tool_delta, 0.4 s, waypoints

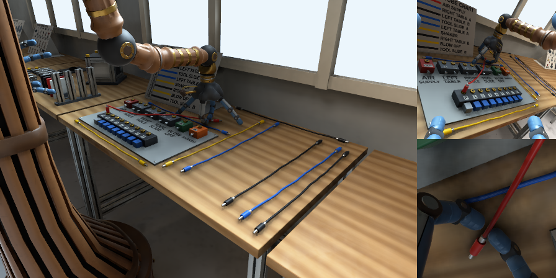R -5 499 1194, 0 100 0, 35 0 94, 14, tips 0 -17 163, 146 0 157, 0 17 163, -146 0 157. L -664 261 1173, 98 -1 19, 5 -95 -32, 195, tips 0 110 179, 110 0 179, 0 -109 179, -109 0 179. Camera 505, 0 44 90, 100 0 0

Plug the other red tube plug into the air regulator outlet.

R503499503500500500501t500500500i500500500m500500500r500500500 L500500500t500501500i500500500m500500500r499500500
